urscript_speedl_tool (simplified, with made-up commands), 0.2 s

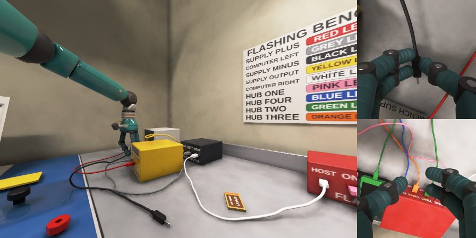R 362 -27 78, 0 100 0, -92 0 40, 21, tips 0 -19 146, 12 19 147, -12 19 147. L -221 146 530, 1 100 -1, -92 1 38, 4, tips 0 11 145, 12 -10 146, -12 -10 146. Base. Head 36 0. Camera 186, 0 0 100, 100 0 0

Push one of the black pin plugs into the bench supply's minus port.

right: speedl(in_tool([0.000, 0.000, 0.000, 0.00, 0.00, 0.00]), a=5)
right: rq_move(212)
right: set_thumb([0.000, 0.000, 0.000])
right: set_index([0.000, 0.000, 0.000])
right: set_middle([0.000, 0.000, 0.000])
left: speedl(in_tool([-0.045, -0.004, -0.011, 0.01, 0.05, 0.64]), a=5)
left: rq_move(255)
left: set_thumb([0.000, 0.000, 0.000])
left: set_index([0.000, 0.000, 0.000])
left: set_middle([0.000, 0.000, 0.000])
set_base([0.000, 0.000, 0.00])
set_head([0.00, 0.00])
